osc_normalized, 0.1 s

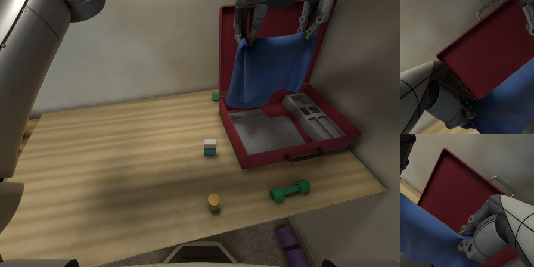R 708 -327 1194, -3 6 -100, 94 34 0, 2, tips 16 36 134, 26 53 135, 7 55 137, -12 52 132. L 664 -145 1194, 0 -5 -100, -99 -14 0, 0, tips 16 -36 134, 25 -51 135, 6 -54 137, -11 -52 132. Base. Head 0 50. Camera 133 -3 1407, 63 0 -77, 0 -100 0

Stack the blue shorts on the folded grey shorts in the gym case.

[0.023, -0.021, 0.000, 0.003, 0.001, -0.010, 1.00, 0.000, 0.000, 0.000, 0.000, 0.000, 0.000, 0.000, 0.000, 0.000, 0.000, 0.000, 0.000, 0.023, -0.021, 0.000, 0.000, 0.000, 0.000, 0.99, 0.000, 0.000, 0.000, 0.000, 0.000, 0.000, 0.000, 0.000, 0.000, 0.000, 0.000, 0.000, 0.000, 0.000, 0.000, 0.000, 0.000]
